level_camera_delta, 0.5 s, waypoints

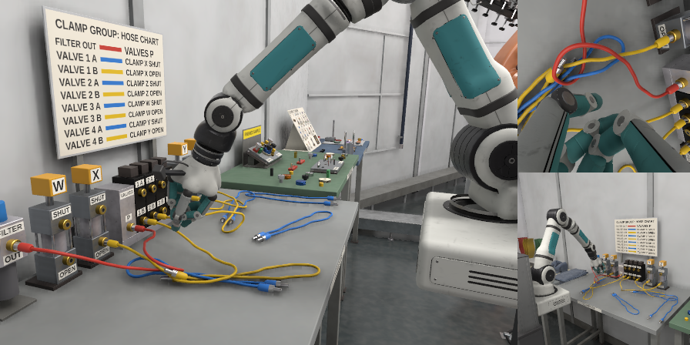R -164 278 777, -40 91 11, 11 -7 99, 23, tips 0 -16 147, -20 7 93, 16 21 147, -9 13 147, 12 4 124. Base. Camera 393, 0 22 98, 100 -1 0

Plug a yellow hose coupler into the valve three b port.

R472550491491514504499t500500500i500500501m500500500r500500500l500500500 B500500500
